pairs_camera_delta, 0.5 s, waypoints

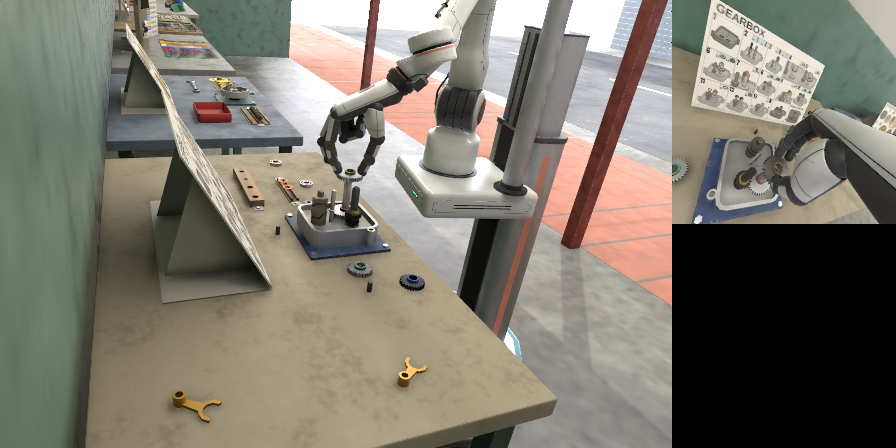R 32 -129 1102, -10 91 41, -98 -15 9, 33, tips 20 40 177, 34 92 178, 9 98 178, -15 60 80, -31 59 72. Base. Camera 534, 9 -89 -45

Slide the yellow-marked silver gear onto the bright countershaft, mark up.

position x=-5 y=+31 z=+17 rotation rx=-0.4 ry=-0.1 rz=+0.1 grip=-14 thumb thumb_x=+3 thumb_y=+22 thumb_z=-6 index index_x=-2 index_y=-11 index_z=-3 middle middle_x=+0 middle_y=-9 middle_z=-3 ring ring_x=+0 ring_y=+0 ring_z=+0 little little_x=+1 little_y=+0 little_z=+0 | base forward=+0 left=+0 turn_left=+0.0
